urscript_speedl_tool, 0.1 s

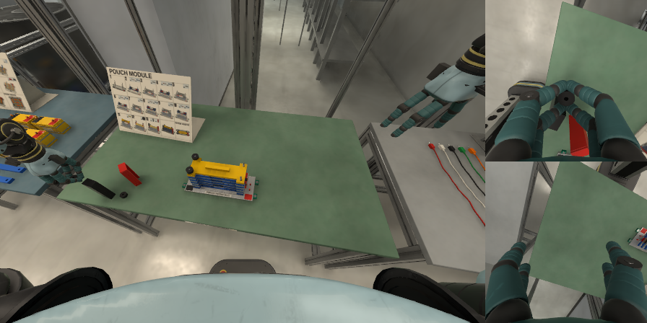R 440 282 323, 0 100 0, -97 0 -25, 112, tips 19 -66 131, 19 66 131, -19 66 131, -19 -66 131. L -601 503 286, -1 100 1, -10 -1 99, 0, tips 19 6 130, 19 -5 131, -19 -6 131, -19 5 131. Base. Head 0 54. Camera 622, 0 81 58, 100 0 0

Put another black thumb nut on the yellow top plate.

speedl(in_tool([0.000, 0.000, 0.000, 0.00, 0.00, 0.00]), a=5) # right
rq_move(0) # right
set_thumb([0.000, 0.000, 0.000]) # right
set_index([0.000, 0.000, 0.000]) # right
set_middle([0.000, 0.000, 0.000]) # right
set_ring([0.000, 0.000, 0.000]) # right
speedl(in_tool([-0.152, -0.006, -0.037, 0.00, 0.00, 0.00]), a=5) # left
rq_move(255) # left
set_thumb([0.000, 0.000, 0.000]) # left
set_index([0.000, 0.000, 0.000]) # left
set_middle([0.000, 0.000, 0.000]) # left
set_ring([0.000, 0.000, 0.000]) # left
set_base([0.000, 0.000, 0.00])
set_head([0.00, 0.00])
